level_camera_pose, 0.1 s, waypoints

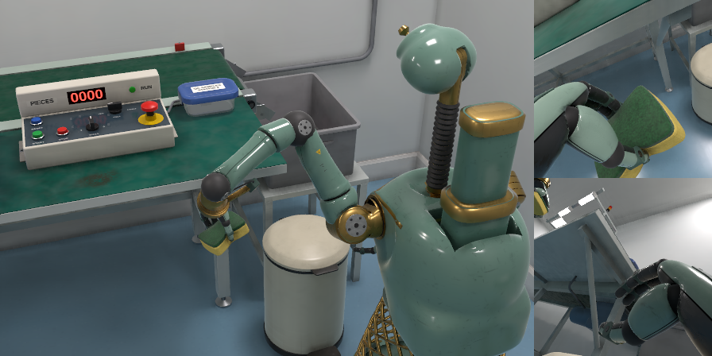R 228 1159 1477, -97 23 5, -21 -96 18, 34, tips 13 16 104, 18 63 105, 3 62 105. L -103 925 1218, 29 95 7, 62 -14 -77, 39, tips 12 -12 105, 18 -63 106, 4 -63 106. Camera 1602, 0 54 84, 100 1 0
R557790619403523505479404518034t500500500i500500500m500500500 L474731554529595507562486423039t500500500i500500500m500500500

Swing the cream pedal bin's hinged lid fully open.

R557793619403523505478404519034 L474735554529595507562487423023t501491499i500504500m500504499
